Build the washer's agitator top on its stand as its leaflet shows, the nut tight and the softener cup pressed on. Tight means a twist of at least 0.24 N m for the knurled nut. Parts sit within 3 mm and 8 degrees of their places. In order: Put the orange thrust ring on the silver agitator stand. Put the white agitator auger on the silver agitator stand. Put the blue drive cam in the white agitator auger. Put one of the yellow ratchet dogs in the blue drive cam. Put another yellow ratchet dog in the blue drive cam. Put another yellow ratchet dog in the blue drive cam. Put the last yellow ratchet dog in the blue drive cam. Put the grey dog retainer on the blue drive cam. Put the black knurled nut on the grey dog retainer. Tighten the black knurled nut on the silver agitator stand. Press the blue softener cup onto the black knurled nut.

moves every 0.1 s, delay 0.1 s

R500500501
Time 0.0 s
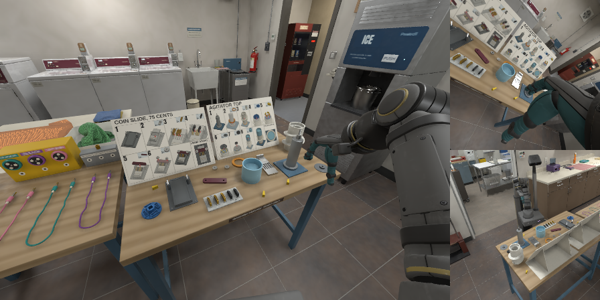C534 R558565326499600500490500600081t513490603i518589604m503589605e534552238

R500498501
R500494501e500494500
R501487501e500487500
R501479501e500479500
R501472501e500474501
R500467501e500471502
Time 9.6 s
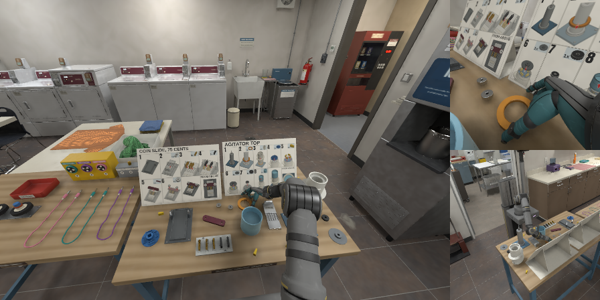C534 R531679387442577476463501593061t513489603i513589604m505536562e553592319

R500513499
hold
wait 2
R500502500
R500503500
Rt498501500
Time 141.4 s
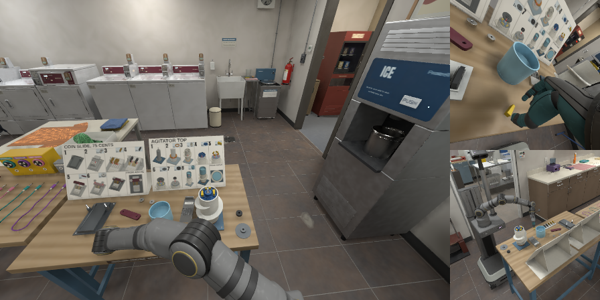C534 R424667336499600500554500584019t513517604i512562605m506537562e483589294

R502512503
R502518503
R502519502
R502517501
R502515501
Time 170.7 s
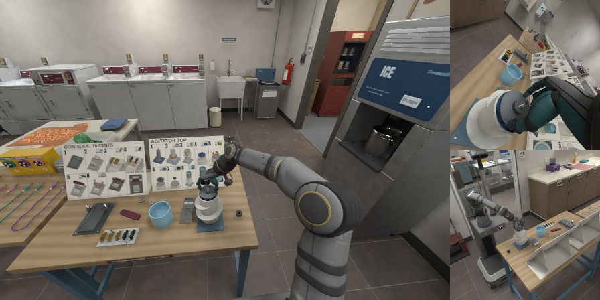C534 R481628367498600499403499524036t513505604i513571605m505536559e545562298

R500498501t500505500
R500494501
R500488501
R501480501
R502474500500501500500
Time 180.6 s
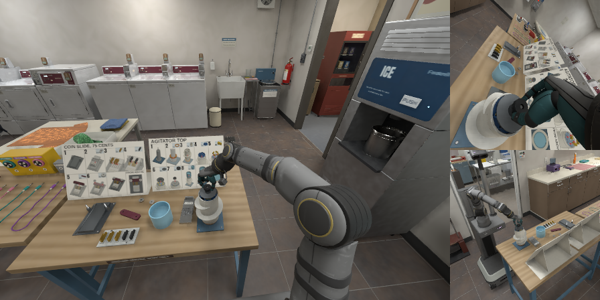C534 R480624366499600499408500540016t513519604i513558605m505537553e541558292

R500500501500500500500
R500500500
hold
hold
hold
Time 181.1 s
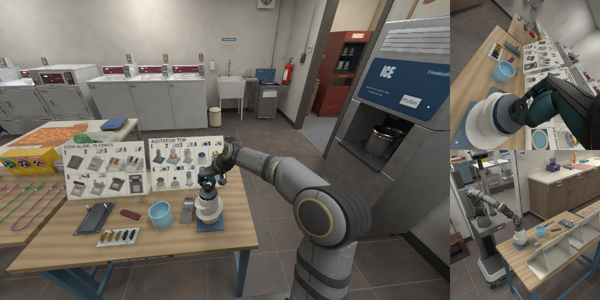C534 R480624366500600499408500540016t513519604i513557605m505537553e541558292

hold
R500501500500509500500
R500501500500520500500
R500501500500534499500
R500501500499543499500
R500501500500549500500
R500500500500552500500
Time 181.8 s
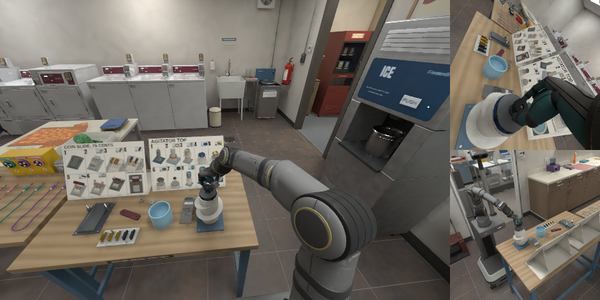C534 R480624366500600499423501564016t512519604i513557605m505537553e537555286

R500500499501553501500
R500500499501553501500
R500500500502548501500
R500500500502540500500
R500500500501528500500
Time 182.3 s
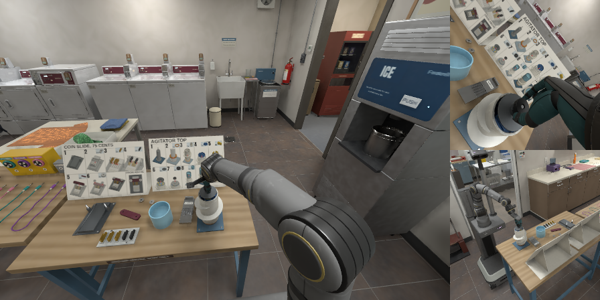C534 R480624366499600498480502598015t511520604i513559605m505537553e530553279

Rt504509498i501489498
hold
hold
hold
hold
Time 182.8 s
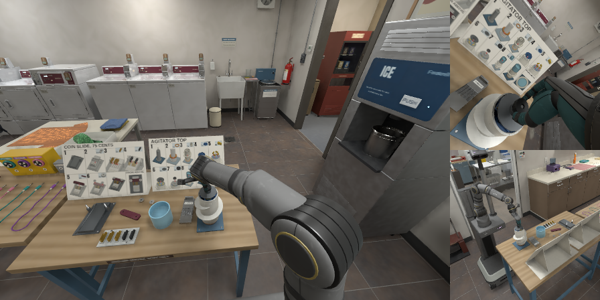C534 R480624366499600500504500600015t512521604i512559605m505537553e528554280

R500500491t502506499i501491498
R502499483500500499500t501502500i501497500
R508499480t500499500i501500500
R516500480t499496500i500497499
R518500478t499495500i500492499
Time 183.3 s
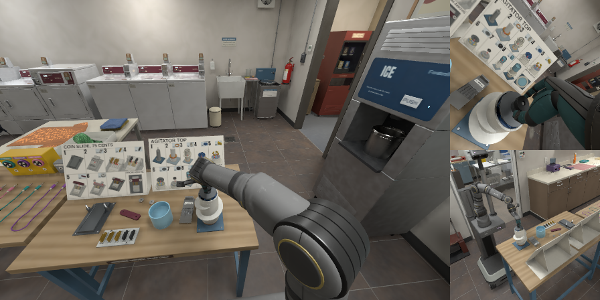C534 R483628361499600500503500600018t513523604i512569606m505537553e532558274

R513500473t500496500i500489499
R496499471t500494500i502492500m500500501
R480498475t500493500i502497500m500499505
R469499491i502501500m500499506
R467499507t501496500i501502500m500499506
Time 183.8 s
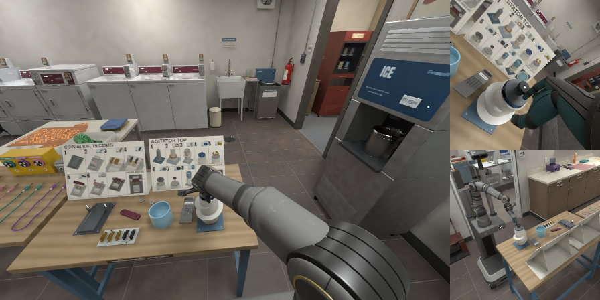C534 R482623354500600500504500600024t512515604i512565605m505537555e529551268

R479500522i500502500m500500505
R495500528
R511501524
R521501515
R526501505
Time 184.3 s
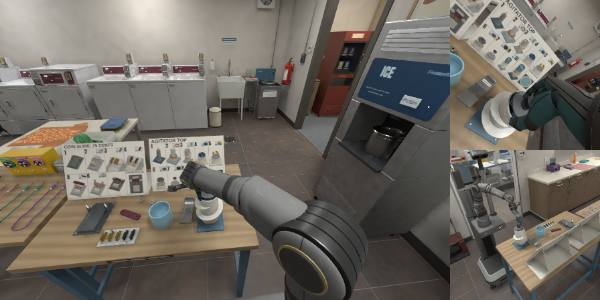C534 R475623360500600499504501600028t513511604i513567605m505536562e527553277

R530501498
R529501487
R519500475i497490500
R499499469i498487501
R481499472t500500501i500486501
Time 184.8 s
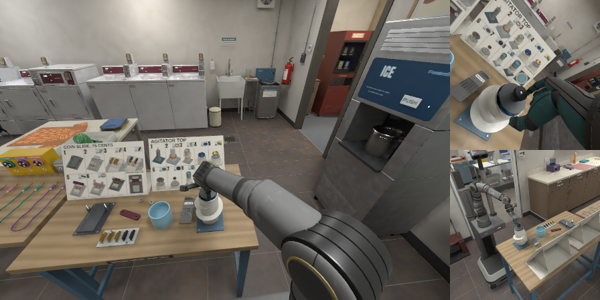C534 R487629356499600500503500600033t513511604i512577605m505536562e533557269

R468500488i501489500
R467501506i501498500
R479501521i501503500
R496501528i501505500
R512500524
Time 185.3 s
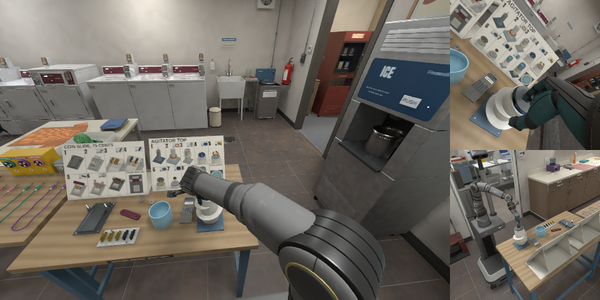C534 R475624355500600499504501600027t513511605i512565605m505536562e528552274

R522500516
R527500507
R531500500i498504500
R529500488i495500500
R519500476i495491500
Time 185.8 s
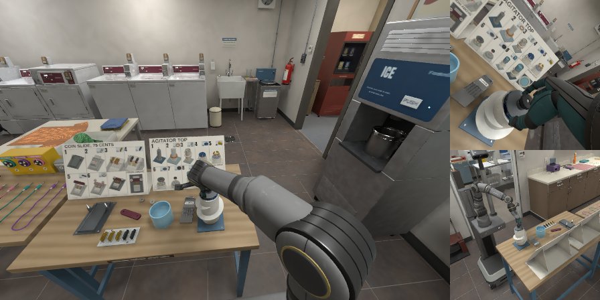C534 R481624361499600500503500600033t513511605i517577605m505536562e530552275

R497499470i497487500
R479498473i500486500
R467499489i502489500
R467500507i502497500
R481501522i501503500
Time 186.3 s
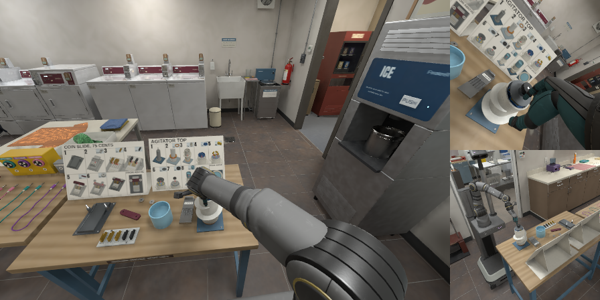C534 R479624353500600500504500600027t513511605i512565605m505536562e529551269

R497500528
R512500524
R521500516
R527500507
R531500498i498503500
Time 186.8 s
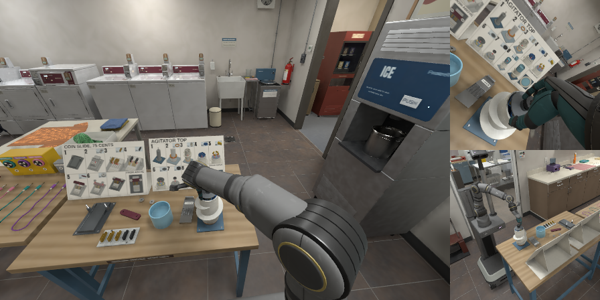C534 R476624361500600499503501600027t513511605i515566605m505536562e528553278

R529500487
R518499475i496491500
R497499470i498488501
R479499472i500487501
R467500487i502489501
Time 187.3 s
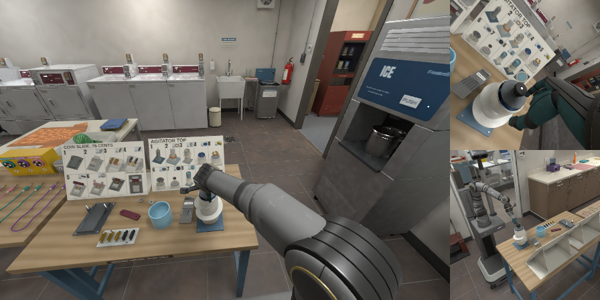C534 R484624356500600500504500600031t513511605i510573605m505536562e529551269

R465501505i502496500
R480501521i501502500
R497501528
R513500524i500503500
R522499516
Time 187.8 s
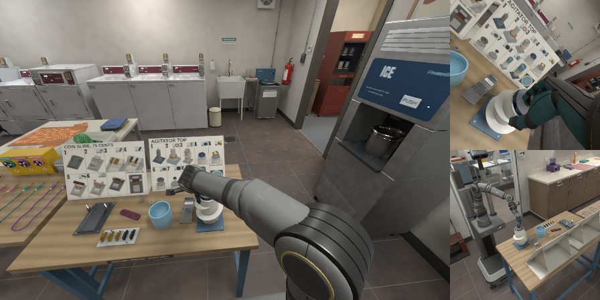C534 R474624357500600499504501600028t513511605i513566606m505536562e528553276

R527499507i500502500
R531499499i498504500
R529500487i496500499
R520499475i495491499
R498499469i498487500
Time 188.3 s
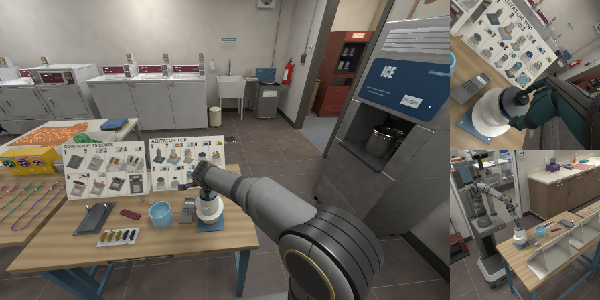C534 R487629358499600500503500600034t513511605i514579605m505536562e534557271

R479500473i501487500
R468500490
R467499508i501499500
R480499522i501503501
R496500528e501505529
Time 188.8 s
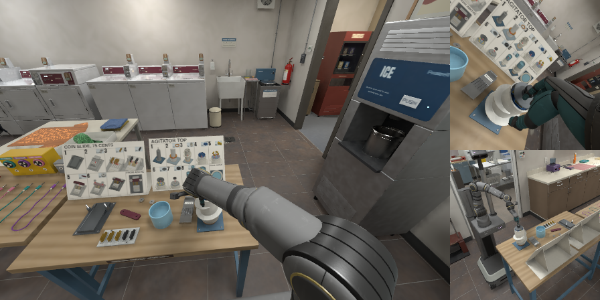C534 R477624354500600500504500600027t513511605i512565605m505536562e528552272

R512500524
R521501516
R526500506
R531501499i498503500
R531501488i496499499
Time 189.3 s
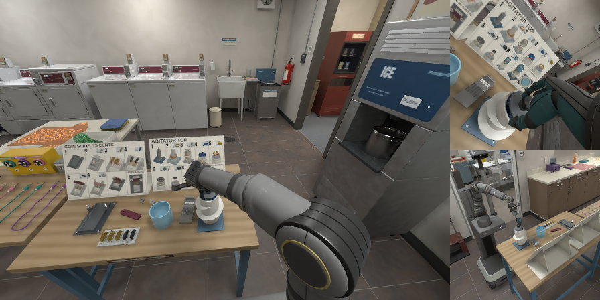C534 R478624361499600500503500600029t513511605i516570606m505536562e530553278

R523501478i495490499
R500500472i497486500
R480500474i500487500
R465500490i500492500
R462500507i501499500
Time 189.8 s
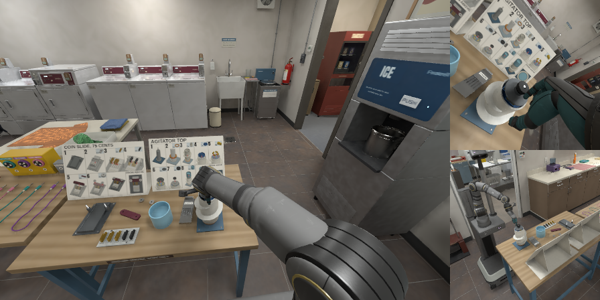C534 R482624354500600500504500600028t513511605i512566605m505536562e529551269

R476500522i501503501
R494500528
R513500524
R522500517i500501500
R520499509
